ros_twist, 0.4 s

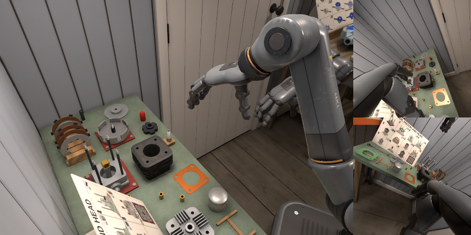R 378 39 163, 0 0 -100, 71 71 0, 96, tips 17 -13 122, 29 106 123, 6 107 125, -18 107 121. L 505 313 366, 0 0 -100, -99 11 0, 96, tips 17 13 122, 29 -106 123, 6 -107 125, -18 -107 121. Base. Camera 382 773 743, 35 -66 -66, -89 -45 -2

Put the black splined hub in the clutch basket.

right_twist: {linear: {x: -0.001, y: 0.000, z: -0.001}, angular: {x: 0.00, y: 0.00, z: 0.00}}
right_gripper: {position: 0.096}
right_thumb: {thumb_x: 0.000, thumb_y: 0.000, thumb_z: 0.000}
right_index: {index_x: 0.000, index_y: 0.000, index_z: 0.000}
right_middle: {middle_x: 0.000, middle_y: 0.000, middle_z: 0.000}
right_ring: {ring_x: 0.000, ring_y: 0.000, ring_z: 0.000}
left_twist: {linear: {x: 0.001, y: -0.003, z: 0.002}, angular: {x: 0.00, y: 0.00, z: 0.00}}
left_gripper: {position: 0.096}
left_thumb: {thumb_x: 0.000, thumb_y: 0.000, thumb_z: 0.000}
left_index: {index_x: 0.000, index_y: 0.000, index_z: 0.000}
left_middle: {middle_x: 0.000, middle_y: 0.000, middle_z: 0.000}
left_ring: {ring_x: 0.000, ring_y: 0.000, ring_z: 0.000}
cmd_vel: {linear: {x: 0.149, y: -0.005}, angular: {z: -0.171}}
